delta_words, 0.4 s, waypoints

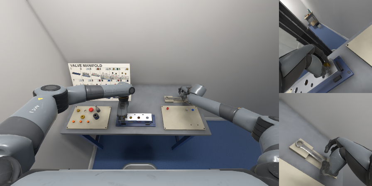R 350 690 512, 0 100 -1, 0 1 100, 16, tips 18 24 107, 26 69 109, 6 44 75, -13 40 66. L -122 681 327, 1 100 0, 5 0 100, 12, tips 17 -33 123, 25 -60 123, 6 -63 125, -14 -43 56. Base. Head 0 52. Camera 751, 0 78 62, 100 0 0

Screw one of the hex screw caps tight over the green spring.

R right 0 close 1t500500500i500500500m500500500r500500500 L right 4 cw 47 tipleft 1 close 12t499492498i500502499m500507498r500500500 B500500500 E500500
